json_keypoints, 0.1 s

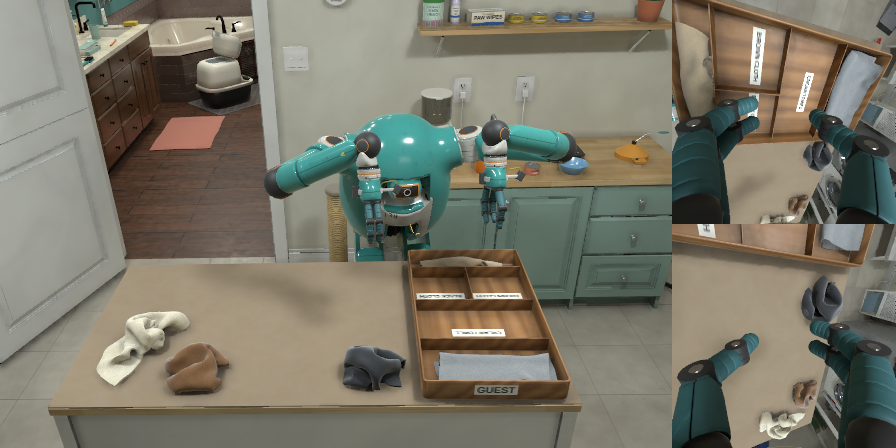R 560 -173 1065, 36 0 -93, 93 -1 36, 53, tips 0 -36 145, 12 34 147, -12 34 147. L 531 167 1064, 28 -1 -96, 96 0 28, 53, tips 0 35 146, 12 -34 146, -12 -34 146. Base. Camera 1946 -389 1878, -87 8 -48, 10 99 -3
{"right": {"points": [517.3, -173.0, 1177.3, 526.0, -172.6, 1052.2, 594.1, -173.3, 1078.2], "thumb": [0.0, -35.6, 145.3], "index": [11.5, 34.5, 146.7], "middle": [-11.5, 34.2, 146.7]}, "left": {"points": [497.5, 168.3, 1179.0, 565.6, 167.1, 1073.8, 496.0, 167.4, 1053.6], "thumb": [0.0, 35.4, 145.6], "index": [11.5, -34.4, 146.2], "middle": [-11.5, -34.1, 146.5]}, "base": [0.0, 0.0, 0.000]}

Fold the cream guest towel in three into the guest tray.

{"right": {"points": [516.2, -172.8, 1199.6, 524.8, -172.4, 1074.5, 593.1, -173.1, 1100.5], "thumb": [0.0, -36.0, 145.6], "index": [11.5, 34.3, 147.0], "middle": [-11.5, 34.2, 146.9]}, "left": {"points": [497.7, 168.4, 1201.7, 565.9, 167.2, 1096.5, 496.0, 167.5, 1076.3], "thumb": [0.0, 35.7, 145.7], "index": [11.5, -34.0, 146.4], "middle": [-11.5, -34.1, 146.6]}, "base": [0.0, -0.1, 0.000]}
